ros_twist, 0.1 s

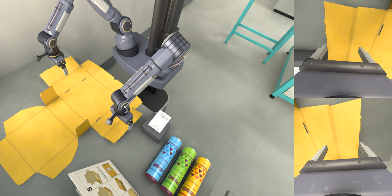R 499 -303 60, 0 -3 -100, -3 -100 3, 103. L 508 220 58, 0 2 -100, -1 -100 -2, 102. Base. Camera 785 490 927, -47 -26 -84, -62 78 11

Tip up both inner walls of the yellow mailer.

right_twist: {linear: {x: -0.006, y: 0.054, z: 0.054}, angular: {x: -0.10, y: 0.03, z: -0.02}}
right_gripper: {position: 0.101}
left_twist: {linear: {x: -0.002, y: -0.053, z: 0.046}, angular: {x: 0.00, y: 0.00, z: 0.00}}
left_gripper: {position: 0.100}
cmd_vel: {linear: {x: 0.000, y: 0.000}, angular: {z: 0.00}}
